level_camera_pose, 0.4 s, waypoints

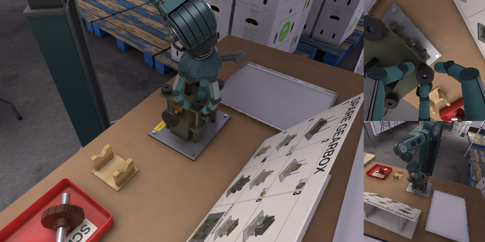R 44 410 480, 0 100 0, -32 0 -95, 41, tips 0 -29 152, 25 14 152, -25 14 153. Base. Camera 571, 1 70 71, 100 -1 0
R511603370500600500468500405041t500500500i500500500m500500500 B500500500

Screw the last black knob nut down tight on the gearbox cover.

R511603370500600500468500405014t500531484i463479475m539478473
